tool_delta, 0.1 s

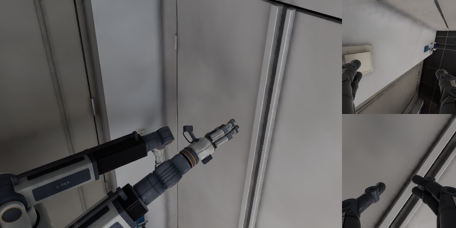R 167 594 837, 76 -23 61, 37 -61 -70, 45, tips 0 -32 145, 12 30 146, -12 30 146. L -112 1003 1206, -31 80 52, 41 60 -68, 126, tips 0 75 145, 12 -74 147, -12 -74 147. Camera 2000, -1 54 84, 100 1 0

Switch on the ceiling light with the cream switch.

R514522508478509527501t500500500i500500500m500500500 L503505508503501501500
